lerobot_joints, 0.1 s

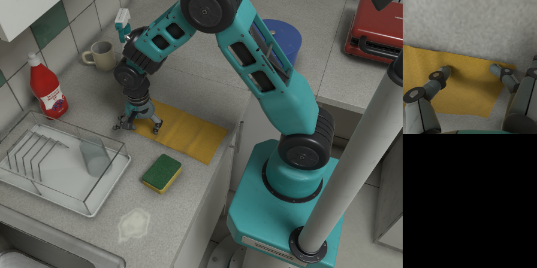R joints -3 32 114 0 34 -7, 455 22 17, 0 0 -100, 99 17 0, 50, tips 0 -33 122, 19 81 113, 0 32 124, -19 80 113. Camera 47 579 833, 24 -58 -78, -92 -39 0
{"j1.pos": -3.1, "j2.pos": 32.1, "j3.pos": 114.3, "j4.pos": 0.2, "j5.pos": 33.7, "j6.pos": -6.7, "grip.pos": 47, "thumb_x.pos": 0.0, "thumb_y.pos": -32.7, "thumb_z.pos": 121.5, "index_x.pos": 19.3, "index_y.pos": 81.3, "index_z.pos": 112.7, "middle_x.pos": 0.0, "middle_y.pos": 31.9, "middle_z.pos": 123.5, "ring_x.pos": -19.3, "ring_y.pos": 80.5, "ring_z.pos": 113.4}

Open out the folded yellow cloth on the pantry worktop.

{"j1.pos": -3.1, "j2.pos": 31.6, "j3.pos": 115.4, "j4.pos": 0.4, "j5.pos": 32.0, "j6.pos": -6.8, "grip.pos": 47, "thumb_x.pos": 0.0, "thumb_y.pos": -32.3, "thumb_z.pos": 121.5, "index_x.pos": 19.3, "index_y.pos": 84.8, "index_z.pos": 109.4, "middle_x.pos": 0.0, "middle_y.pos": 32.4, "middle_z.pos": 123.1, "ring_x.pos": -19.3, "ring_y.pos": 84.2, "ring_z.pos": 110.2}
